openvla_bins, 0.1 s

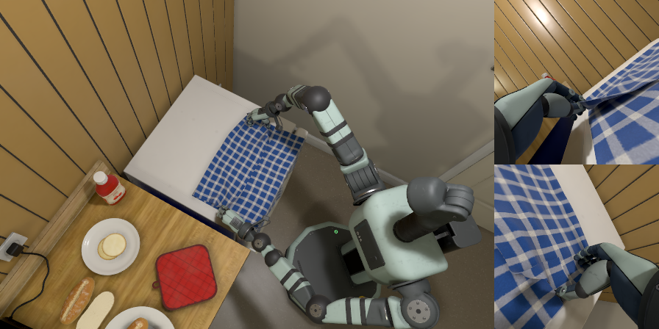R 53 -166 1591, 7 42 91, -98 -16 14, 60, tips 13 3 105, 18 75 106, 3 76 105, -10 76 102. L -93 173 1429, -52 -24 82, 61 57 55, 0, tips 12 -40 104, 21 -44 106, 4 -37 104, -10 -36 101. Camera 1417, 5 -39 -92

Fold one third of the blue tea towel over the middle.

126 127 128 128 128 128 190 128 128 128 128 128 128 128 128 128 128 128 128 128 128 128 128 128 128 2 128 128 128 128 128 128 128 128 128 128 128 128
